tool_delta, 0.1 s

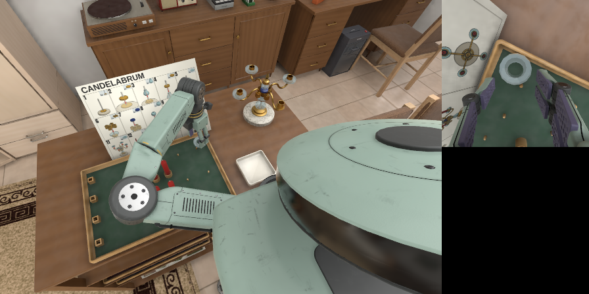R -83 707 512, 0 100 0, 75 0 -66, 61. Base. Camera 763, 1 83 55, 100 -2 0

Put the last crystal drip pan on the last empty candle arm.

R500500525 B500500500
